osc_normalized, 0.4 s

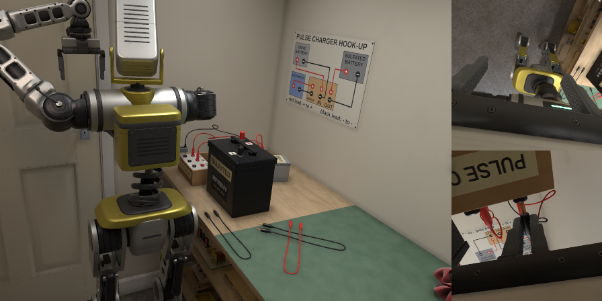R 474 -330 121, 14 -98 -10, 99 15 0, 11. L 231 131 517, 0 0 -100, 0 -100 0, 110. Base. Camera -1066 282 754, 82 -45 -35, -45 -89 7

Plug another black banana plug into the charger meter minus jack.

[0.001, 0.001, -0.027, 0.000, 0.000, 0.000, 1.00, 0.000, 0.000, 0.000, 0.000, 0.000, 0.000, -1.00, 0.000, 0.000, 0.000]
